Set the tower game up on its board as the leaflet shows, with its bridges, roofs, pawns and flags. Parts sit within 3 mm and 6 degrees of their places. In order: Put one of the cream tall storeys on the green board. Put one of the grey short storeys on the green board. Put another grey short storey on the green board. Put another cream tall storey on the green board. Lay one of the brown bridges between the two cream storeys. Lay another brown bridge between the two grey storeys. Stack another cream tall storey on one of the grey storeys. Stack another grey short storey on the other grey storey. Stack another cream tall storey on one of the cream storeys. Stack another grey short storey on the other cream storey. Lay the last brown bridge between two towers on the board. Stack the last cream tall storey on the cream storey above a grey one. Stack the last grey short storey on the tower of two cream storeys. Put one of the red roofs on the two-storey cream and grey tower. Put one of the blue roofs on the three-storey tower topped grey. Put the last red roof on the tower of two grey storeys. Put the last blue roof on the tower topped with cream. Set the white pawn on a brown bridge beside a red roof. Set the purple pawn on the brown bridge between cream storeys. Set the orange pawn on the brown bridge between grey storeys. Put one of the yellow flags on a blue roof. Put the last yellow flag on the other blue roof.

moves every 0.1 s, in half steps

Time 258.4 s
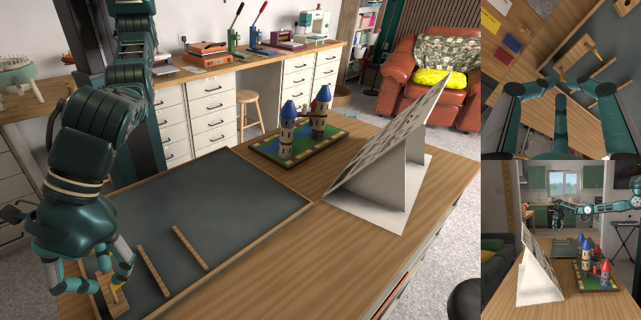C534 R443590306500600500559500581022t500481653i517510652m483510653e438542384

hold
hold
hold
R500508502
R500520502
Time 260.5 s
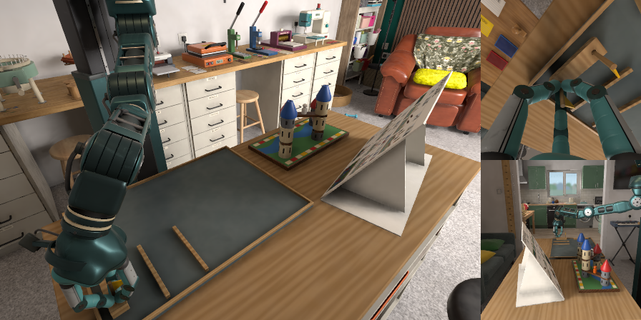C534 R443604306499600501559500581002t500491652i508505653m493504653e437546385

hold
R500492500t500506497i492495495m508495495
R502484500
R502476500
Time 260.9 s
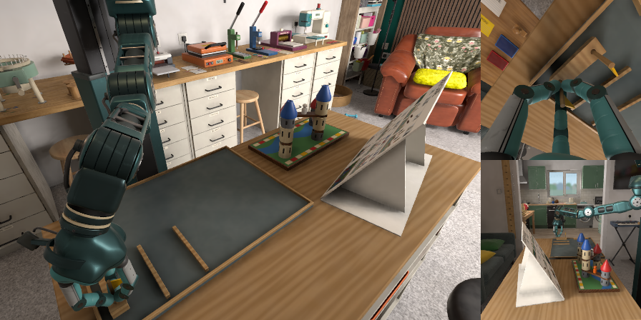C534 R443602306500600500559500581002t500491652i508505653m493504653e437546385

R500466502
R500446500
R500426500
R500400500
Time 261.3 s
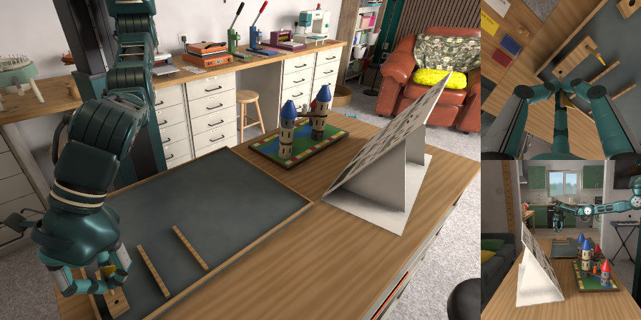C534 R443591306500600500559500581002t500491652i508505653m493504653e438543384

R500386502
R502390502500500498500
R512412501498502494500
R546450498493510484500
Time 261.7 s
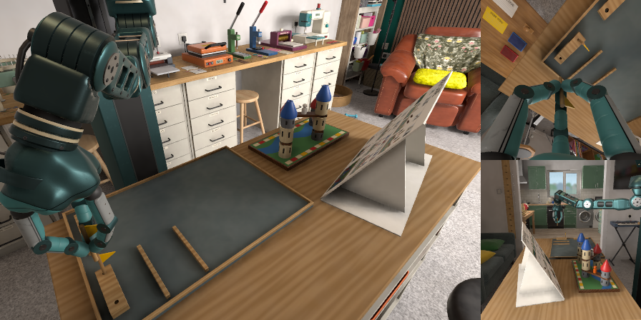C534 R444569306502600499560500580002t500491652i508505653m493504653e438530382

R586484494489516474500
R614498495484520465500
R622496496484524459500
R624490502486526455500
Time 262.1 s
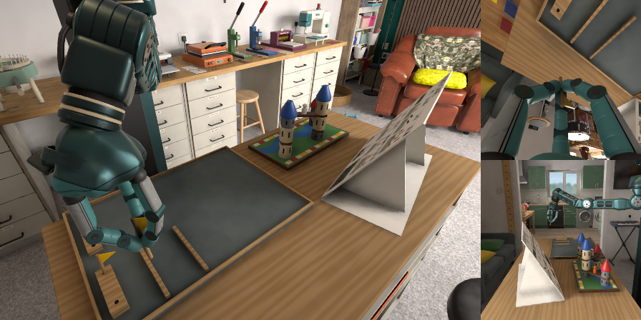C534 R463567305521597489568494573002t500491652i508505653m493504653e444530384

R623484508488526455500
R623482514490528452500
R623478516494528452500
R621472520498528450500
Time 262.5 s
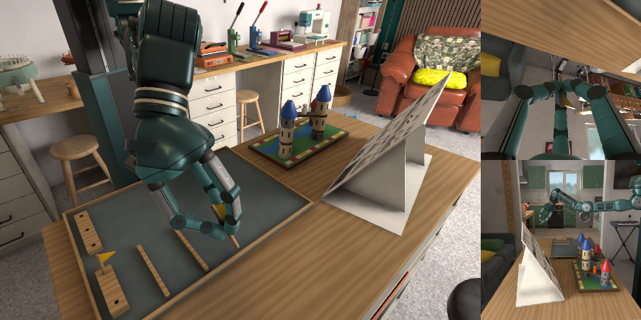C534 R490563307548584474576474559002t500491652i508505653m493504653e453536388

R619466524500528448500
R618464533503530446500
R616462539509532445500
R612460545513532445500
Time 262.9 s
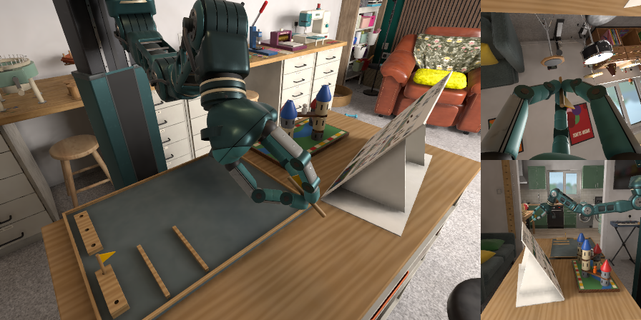C534 R520554313571558460570441539002t500491652i508505653m493504653e461541393

R609458553517534445500
R605460561525536443500
R601460569533538442500
R594466576540540446500
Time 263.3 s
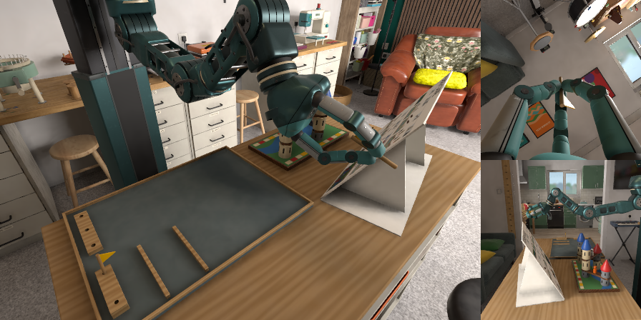C534 R543544326578535448546412509002t500491652i508505653m493504653e471544401

R588474584546540450500t500508496i491494494m509494495
R578484590550540456500i490493494m510493494
R571490599556538461500t500509495i489493493m511493493
R563502607561538467500i489493493m511493493
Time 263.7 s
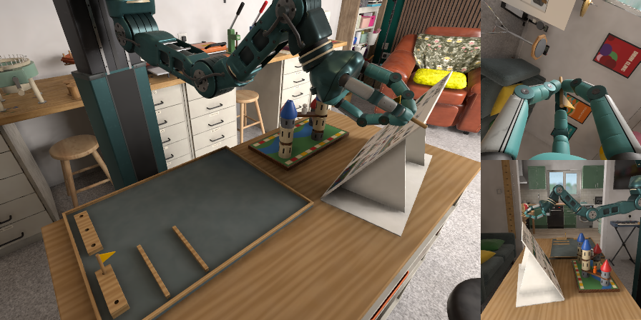C534 R560540345571531437511407466001t500491652i508505652m493504653e481544411

R555510612563538473500i489493493m511493493
R546518616563536483500i489493493m511493493
R536520616562534491500
R526520621558532497500
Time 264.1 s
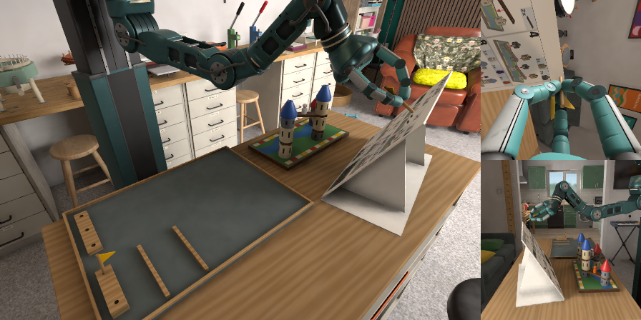C534 R570544370559552438485432429001t500492652i508505652m493504653e489542421

R520520623556530501500
R514520623554528507500
R508520626553528512500
R498516626549526516500
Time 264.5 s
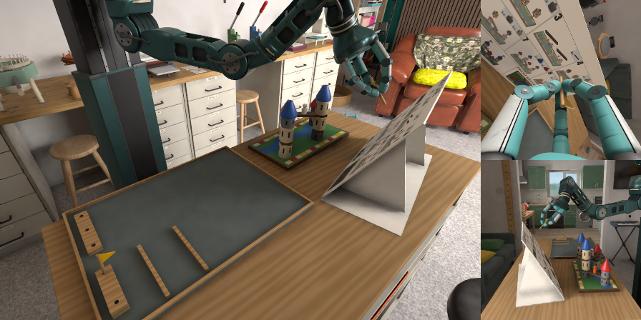C534 R573549398543576452469463413001t500492652i508505652m493504653e495539431

R490512627547524520500
R486506625545524522500
R480502623541522524500
R474498623539522528500
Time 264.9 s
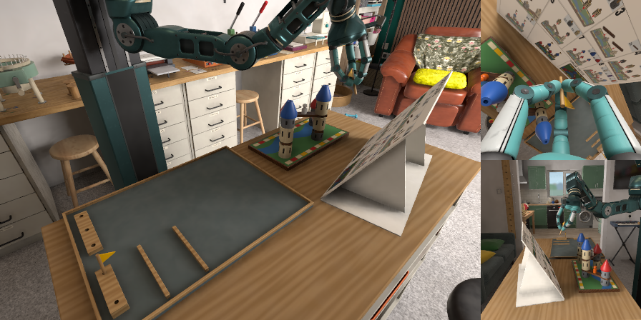C534 R570551422526592471458484411001t500492652i508505652m493504653e499535440

R469492618535522530500
R471488605529518529500
R474488587525514525500t500507496i490494494m510494494
R484498553517510515500t500506497i491494495m508494495
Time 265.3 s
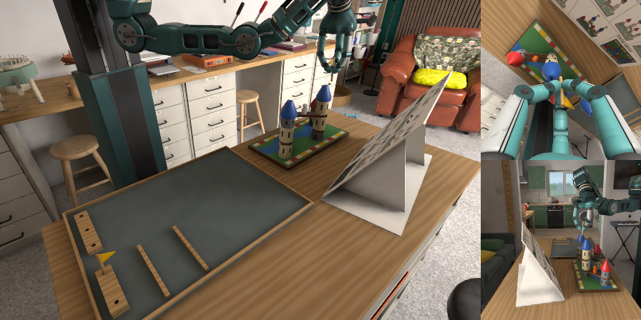C534 R563549449501600494447496415001t500492652i508505652m493504653e501530448

R493512518i492495495
R498512500502500502500i492494495
hold
R500500498
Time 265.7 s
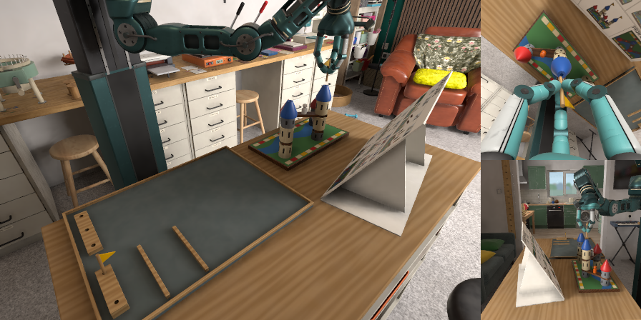C534 R562551452497600498446497416002t500491652i509505653m493504653e501531449

hold
hold
R500504500
R500506500
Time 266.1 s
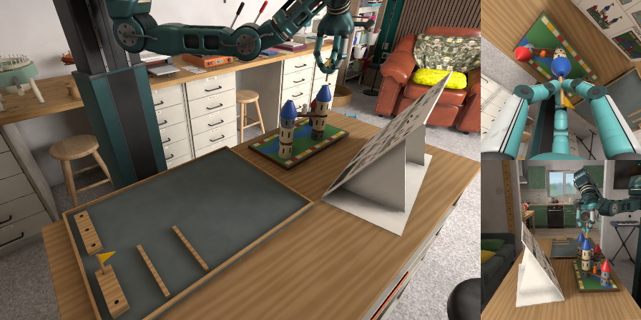C534 R562551452498600498446497416002t500491652i509505653m493504653e501532449

hold
hold
hold
R498502498500494498500
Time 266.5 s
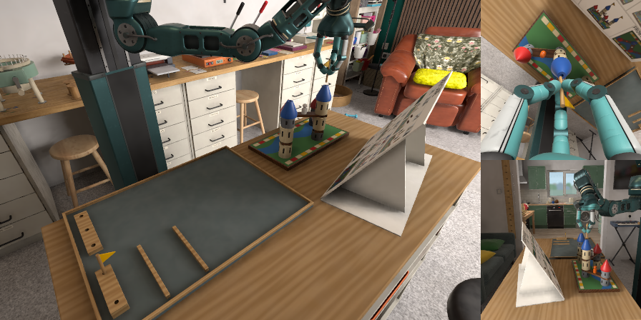C534 R562552452498600498446497416002t500491652i509505653m493504653e501532449

R496506496500490498500
R496506496
R498506498
R500504500500498500500
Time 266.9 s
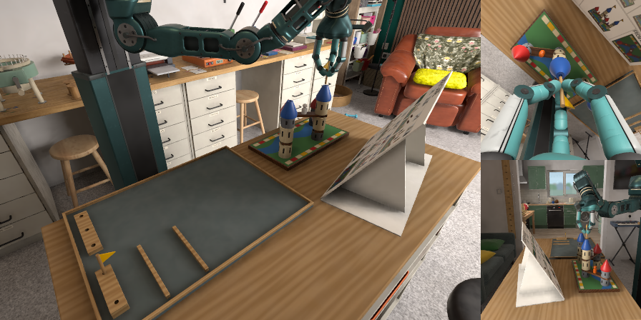C534 R561553451499600497450497414002t500491652i509505653m493504653e501534448

hold
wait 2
R500502498
R500506498502500500500
R500510500
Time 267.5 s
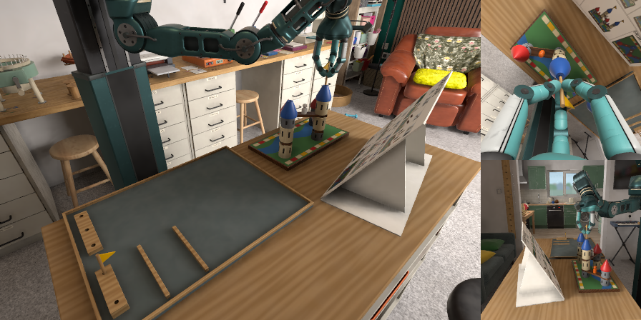C534 R561554451499600498450497413002t500491652i509505653m493504653e501534448

R500512500
R498512500
R498510500
R500510500
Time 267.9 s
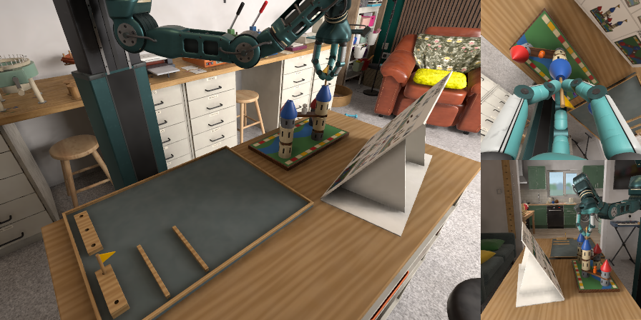C534 R561556451499600498450498413002t500491652i509505653m493504653e500536448

R500512500
R500512500
R500510500
R500510500
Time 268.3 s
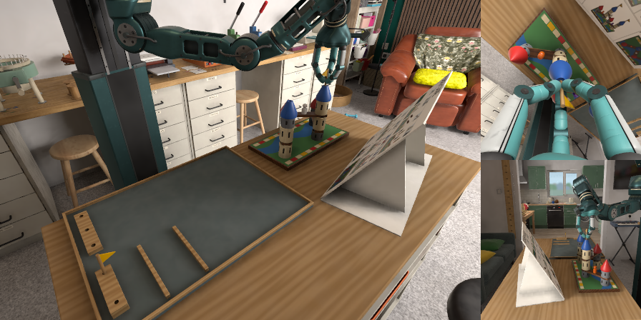C534 R561558451499600498450498413002t500491652i509505653m493504653e500538448

R500512500
R500500500t500507497i490493494m509494495
Ri490493494
Ri490493494
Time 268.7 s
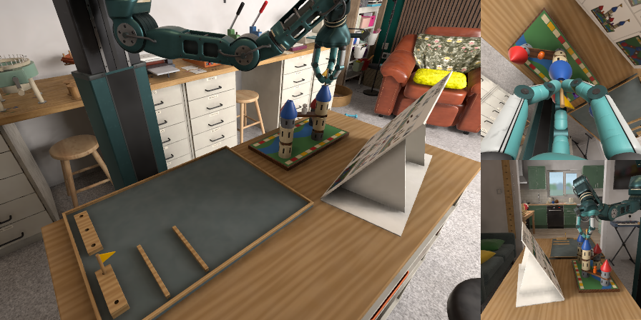C534 R561558451499600498450498413001t500491652i508505652m493504653e500538448

R500500500i490493494
Ri490493494
hold
Rt500505497i493496496m507496496
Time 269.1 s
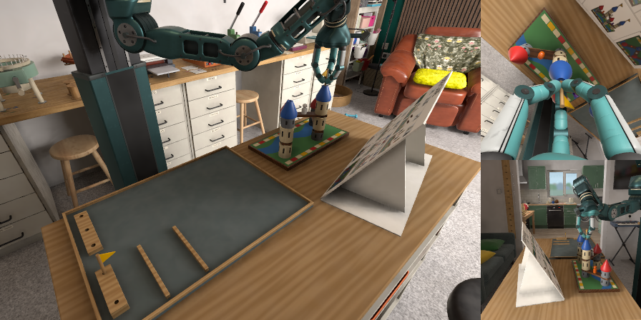C534 R561559451499600498450498413001t500492652i508505652m493504653e500538448

Rt500501499i498499499m502499499
Rt500499500i501500500m499500500
Rt500498500i501501500m499501500
Rt500498500i502501500m498501500
Rt500497500i502501500m498501500
Rt500494500i506503500m493504500
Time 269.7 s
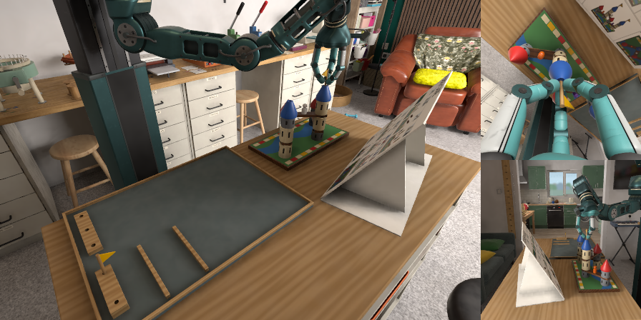C534 R561559451499600498450498413006t500489652i511506653m491505653e500538448

Rt500492500i506503500m492504500
hold
hold
hold
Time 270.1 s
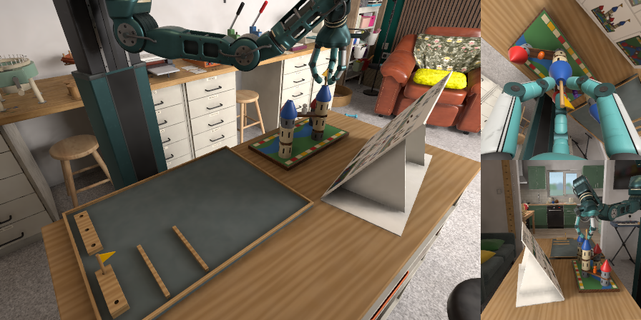C534 R561559451499600498450498413022t500481652i516509653m483510653e500538448

hold
R500496500
R500482500m500500499
R498464500
R498438500
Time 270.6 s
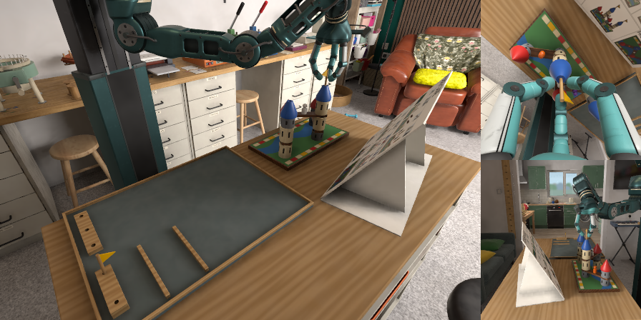C534 R561555451499600498450498413022t500481652i516510653m483510652e500535448

R502430492498500498500
R508452468494496492500
R513486439485492489500
R520508409477488483500
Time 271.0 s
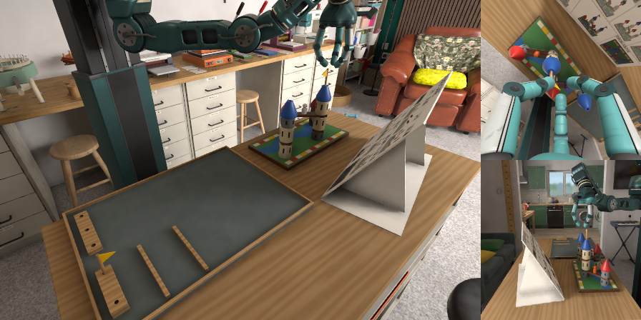C534 R563545444503600493453495412022t500481652i516510653m483510652e500525445

R525516387473486479500
R522516377469484479500
R514512373465482480500
R508510371463480482500
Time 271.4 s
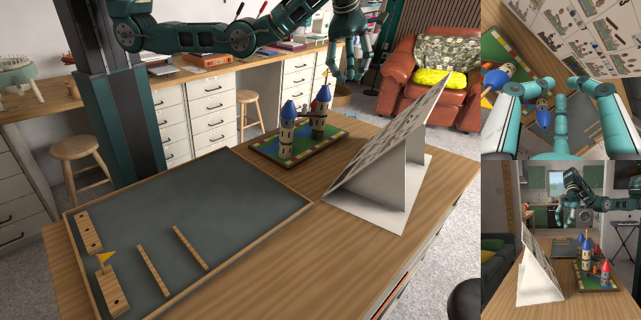C534 R568548418520594473462482409022t500481652i517510653m483510652e498528436

R504508370461478486500
R498508370459478490500
R492506370460476492500
R484504373458474496500
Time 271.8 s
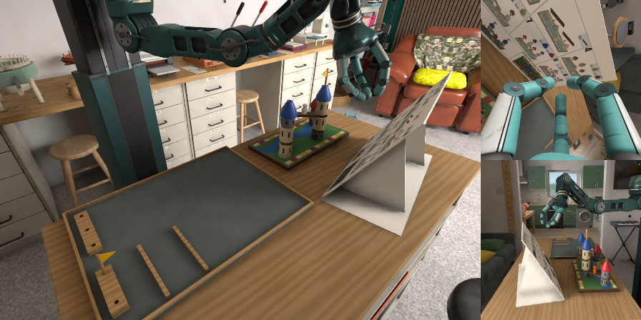C534 R568550389534581452474459413022t500481652i517510653m483510652e494531427

R476504373456472500500
R466504375456470504500
R458502376456468508500
R450506380457466512500
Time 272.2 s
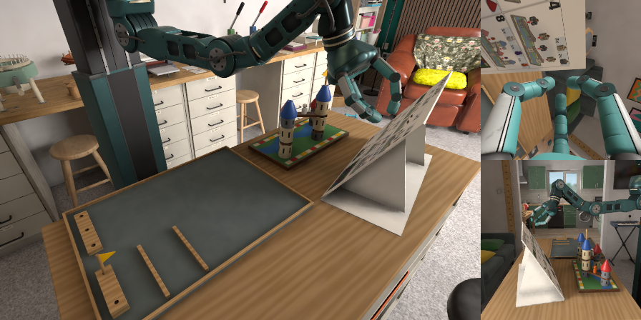C534 R561550361545564437494432427022t500481652i517510653m483510652e487535417

R443508385457464518500
R433514389459462524500
R425520395461460530500
R415528402464460534500
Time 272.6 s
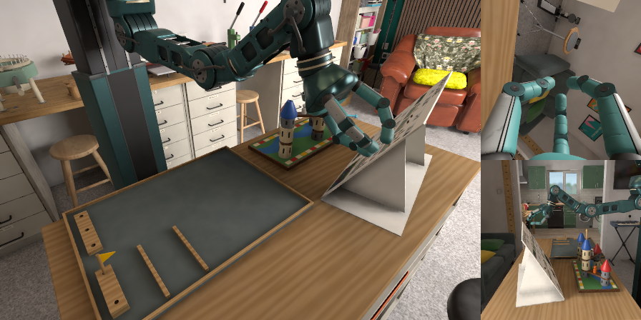C534 R547553337554552434524415453022t500481652i517510653m483510652e478539407

R408534412468460540500
R400536425474460541500
R395542437480462543500
R391546447486464545500
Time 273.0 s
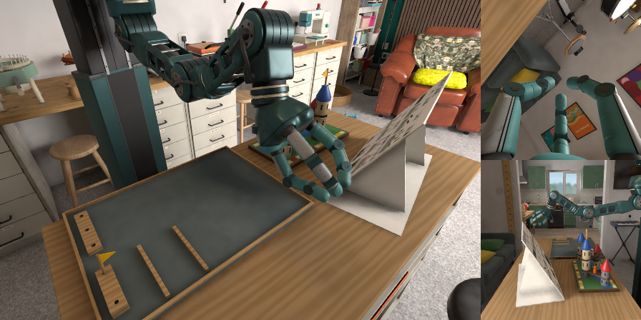C534 R526561320557556440559421482022t500481652i517510653m483510652e468544399

R388546455492464546500
R384546463496466546500
R383546471500468544500
R379546482504470544500
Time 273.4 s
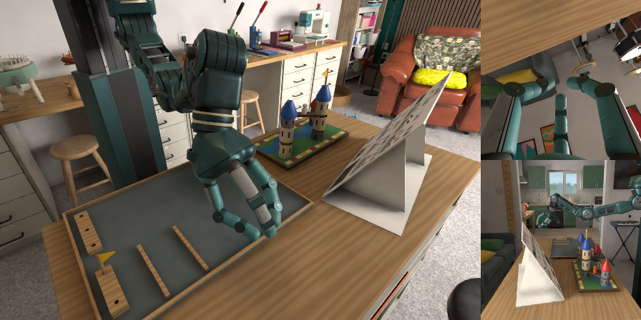C534 R501571312550572452583445503022t500481652i517510653m483510652e458547393

R379544490508472542500
R378542498512472541500
R376540502514474541500
R376536508518476539500
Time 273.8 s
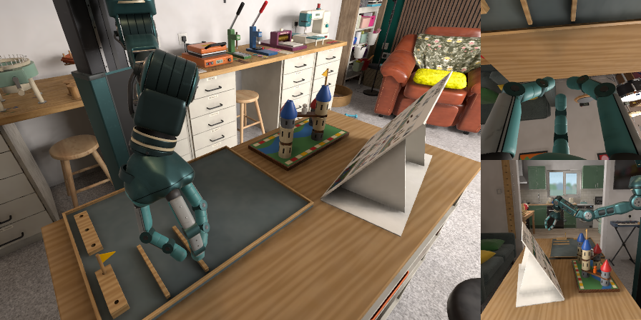C534 R474581311533588467594471519022t500481652i517510653m483510652e448551390

R376532512520476537500
R377528518524478535500
R383524522524480533500
R401516523521482527500
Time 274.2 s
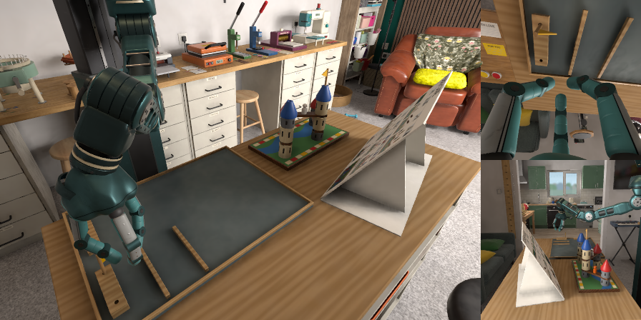C534 R447587315513598487595492532022t500481652i517510653m483510652e439554388

R423510520519486521500
R443506517517490517500
R459504512511494514500
R476504507506496508500
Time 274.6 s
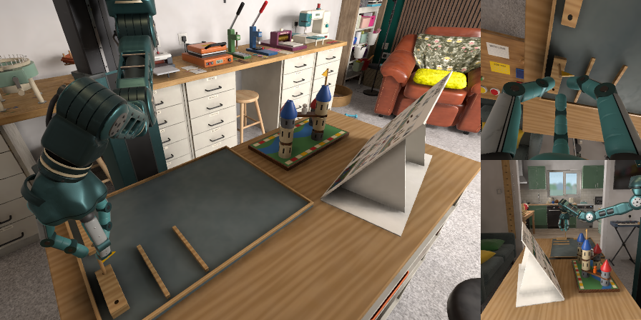C534 R433589319501600499592500539022t500481652i517510653m483510652e435555387

R490502502
R498500500500500500500
hold
hold
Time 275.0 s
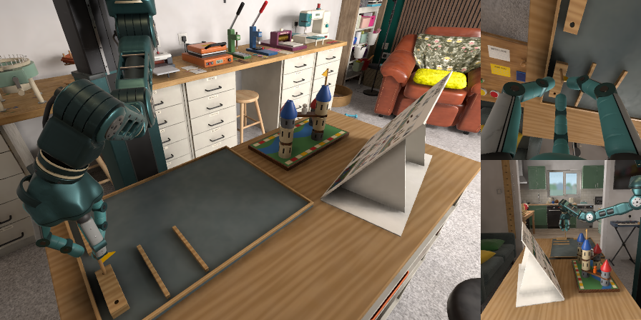C534 R431589320500600500592500539022t500481652i517510653m483510652e434555387

R500508500
R502520500
R502540500
R502552500
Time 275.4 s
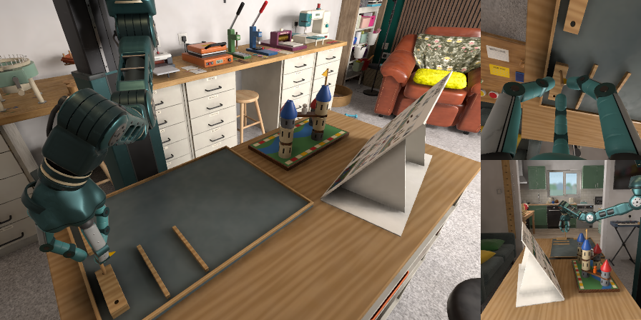C534 R432594320500600500592500539022t500481652i517510653m483510652e434557388

R502552502
R502542500t500503500i497498500m502499500
R500528500t500505500i495497500m504498500
R500516500
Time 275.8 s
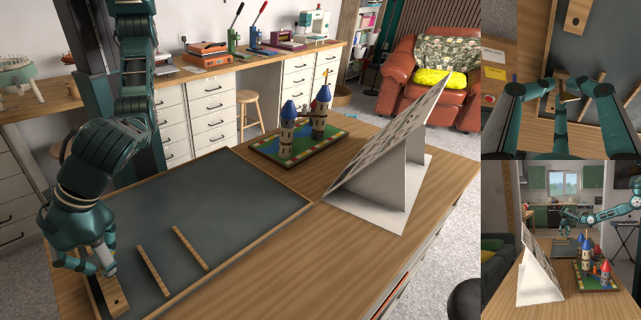C534 R432603320500600500592500539018t500483652i515508653m484509652e434561389

R500508500t500505500i495497499m504498500
Rt500505500i495497499m504498500
Rt500505500i495497500m504498500
Rt500505500m504498500
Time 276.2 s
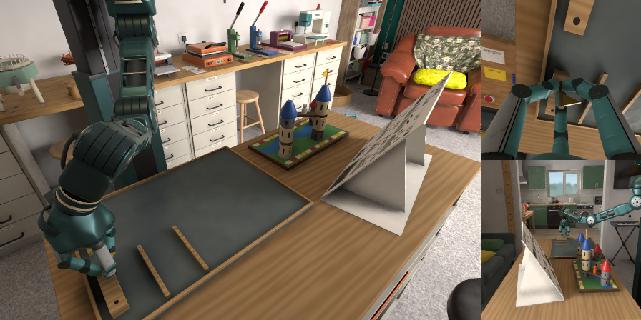C534 R432604320500600500592500539007t500489653i509505652m489506652e434562389

Rt500505500i496498500m504498500
Rt500500499i500500499m504498500
Rt500502499i497498498m501499499
Rt500505497i493496496m505497497
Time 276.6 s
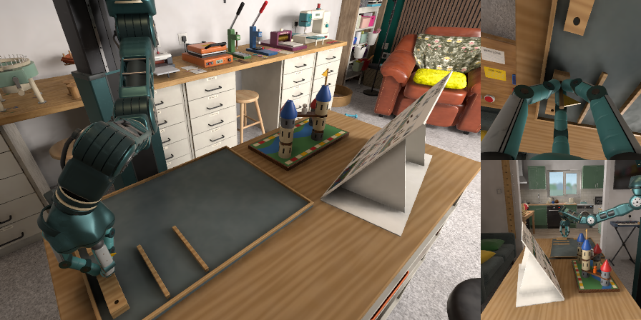C534 R432604320500600500592500539004t500490653i509505653m491505653e434562389

Rt500509496i489493494m508495494
Rt500508496i491495495m507496495
Rt500507497m507496496
hold
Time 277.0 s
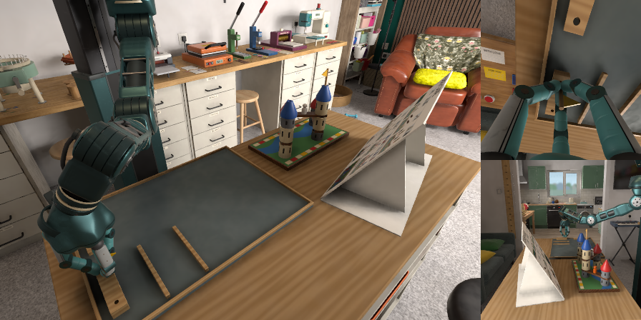C534 R432604320500600500592500539002t500491653i507504652m491505652e434562389

hold
R502498500
R502490500e500492502
R500476500e500478502
R500464502e500466500
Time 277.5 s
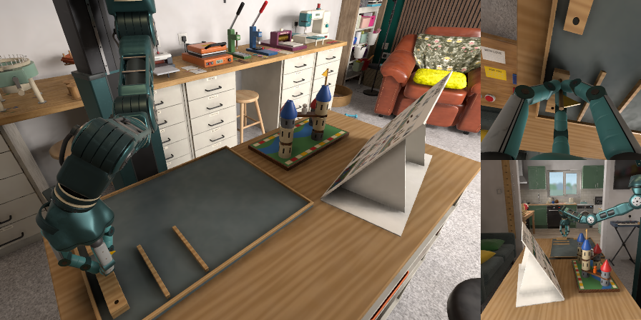C534 R432601320500600500592500539002t500491653i507504652m491505652e434559389

R500454502e500460500
R500450500e500458498
R500456500e500460500
R500462500e500460500
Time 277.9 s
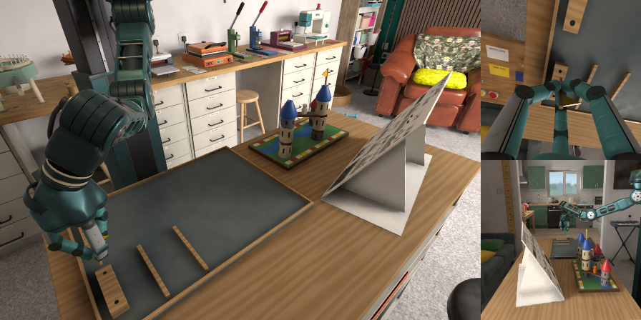C534 R432592320500600500592500539002t500491653i507504652m491505652e434551389

R500462500e500460500
R500462500e500462500
R500462500e500464500
R500464500e500466500
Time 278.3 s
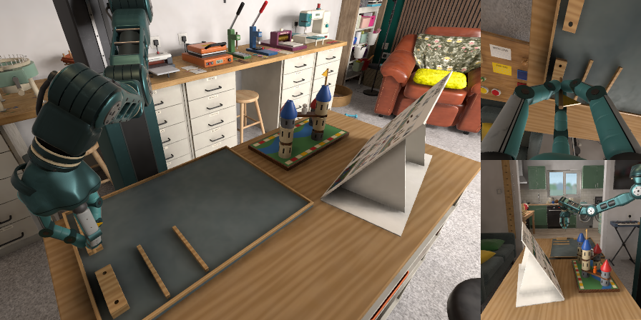C534 R432583320500600500592500539002t500491653i507504652m491505652e434542389

R500468500e500466502
R500464500e500464502
R500464500e500462502
R500462500e500462500
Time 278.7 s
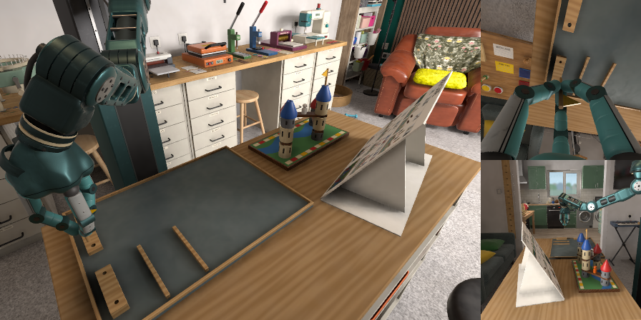C534 R432576320500600500592500539002t500491653i507504652m491505652e434535389

R500462502e500462500
R500460502e500460500
R500458500e500458500
R500460500e500460500
